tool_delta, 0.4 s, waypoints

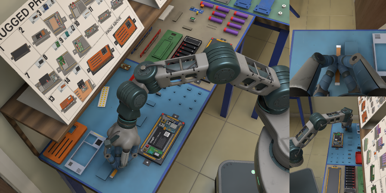R -166 1019 467, -26 86 -43, -30 36 89, 4, tips 0 -10 158, 10 0 158, 0 12 158, -11 0 158. Base. Camera 1061, -6 81 58, 100 8 0

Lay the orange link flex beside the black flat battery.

R482519467500500500496t500507496i488500494m500490495r511500494 B500500500
